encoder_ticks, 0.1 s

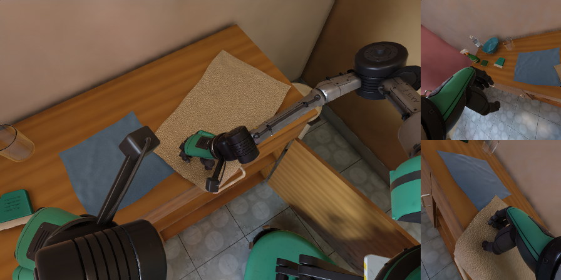R joints 36 72 -50 121 30 -64 70, 474 -292 817, 2 1 -100, 97 -24 2, 43, tips 14 18 125, 21 76 125, 4 77 125, -12 78 122, -28 79 109. L joints 93 8 -56 87 45 -108 58, 543 -38 1134, 0 0 -100, -100 0 0, 45, tips 15 -17 124, 21 -77 126, 4 -77 125, -12 -78 122, -28 -80 109. Torso joints 243. Camera 372 -41 1518, 11 -42 -90, -97 -24 -1
2456,2864,1475,3425,2391,1322,2844,43,14,18,125,21,76,125,4,77,125,-12,78,122,-28,79,109,3102,2138,1414,3034,2558,822,2711,45,15,-17,124,21,-77,126,4,-77,125,-12,-78,122,-28,-80,109,243

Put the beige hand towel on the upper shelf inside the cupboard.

2454,2864,1474,3426,2394,1325,2843,46,16,15,125,21,76,125,4,77,125,-12,77,122,-27,79,109,3102,2138,1414,3033,2558,822,2711,44,15,-17,124,21,-77,126,4,-76,125,-12,-78,122,-28,-81,110,243
